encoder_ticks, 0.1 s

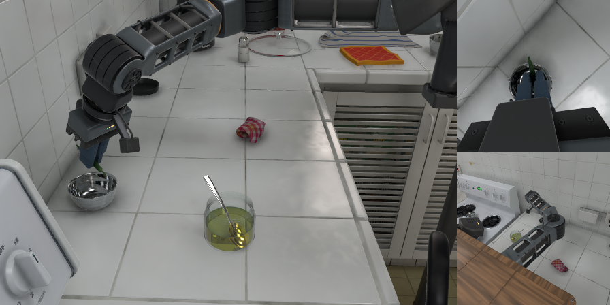R joints 17 88 -94 76 63 -88 96, 1001 147 998, 36 -26 -89, -58 -81 0, 8. Torso joints 365. Camera 730 860 1432, 2 -86 -51, -100 -3 1
2240,3050,978,2911,2760,1043,3142,8,365

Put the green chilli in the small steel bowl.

2223,3049,976,2891,2749,1044,3147,7,365
